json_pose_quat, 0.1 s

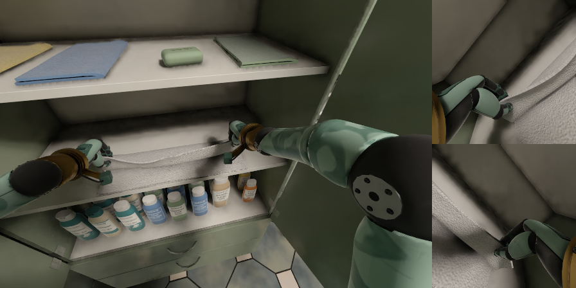R 506 -157 988, 36 1 -93, 93 3 36, 0, tips 12 32 105, 16 44 106, 4 44 106. L 510 204 987, 36 -1 -93, -93 2 -36, 2, tips 13 -34 103, 17 -48 105, 4 -49 104. Camera 137 -17 1332, 72 -17 -67, -23 -97 0
{"right": {"position": [0.506, -0.157, 0.988], "rotation": [0.129, 0.686, 0.704, 0.131], "gripper": 0.000, "thumb": [0.012, 0.032, 0.105], "index": [0.016, 0.044, 0.106], "middle": [0.004, 0.044, 0.106]}, "left": {"position": [0.510, 0.204, 0.987], "rotation": [0.129, -0.688, 0.701, -0.133], "gripper": 0.002, "thumb": [0.013, -0.034, 0.103], "index": [0.017, -0.048, 0.105], "middle": [0.004, -0.049, 0.104]}}

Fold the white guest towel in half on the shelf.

{"right": {"position": [0.527, -0.158, 1.005], "rotation": [0.173, 0.676, 0.695, 0.175], "thumb": [0.014, 0.047, 0.100], "index": [0.016, 0.035, 0.102], "middle": [0.004, 0.039, 0.104]}, "left": {"position": [0.530, 0.204, 1.005], "rotation": [0.172, -0.679, 0.692, -0.176], "gripper": 0.000, "thumb": [0.014, -0.040, 0.101], "index": [0.017, -0.043, 0.103], "middle": [0.004, -0.048, 0.103]}}
